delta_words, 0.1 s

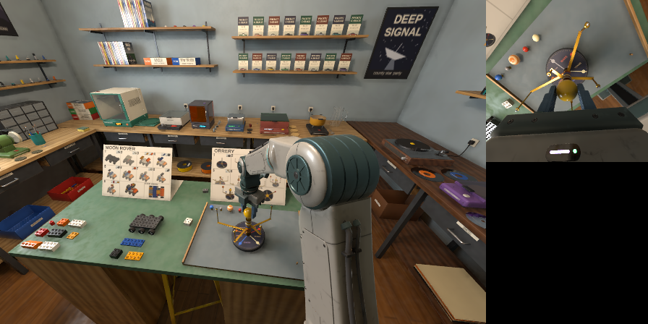R 23 545 496, 0 100 0, 75 0 -66, 41. Base. Camera 717, 0 53 85, 100 0 0

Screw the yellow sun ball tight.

R left 1 down 1 cw 29 tipright 1 close 5 B500500500
